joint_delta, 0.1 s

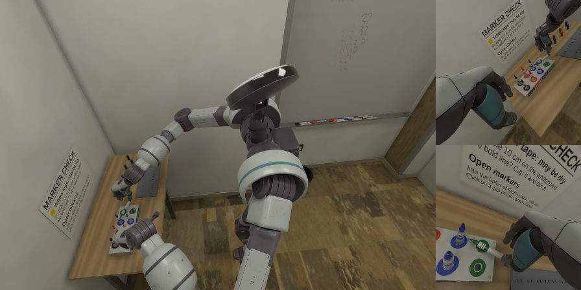R joints 68 36 -81 94 29 -75 81, 746 -128 904, 1 0 -100, 96 -29 1, 26, tips 21 35 153, 34 81 155, 9 81 155. L joints 36 53 -31 124 47 -77 28, 582 227 1045, 0 0 -100, -94 34 0, 40, tips 21 -28 153, 34 -88 154, 9 -88 154. Torso joints 568. Base. Camera 189 689 2056, -1 -72 -69, -100 6 -5

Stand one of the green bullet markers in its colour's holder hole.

R521506502516521482494501t500500500i500500500m500500500 L501500500500500499500501t500500500i500501500m500501500 B500500500
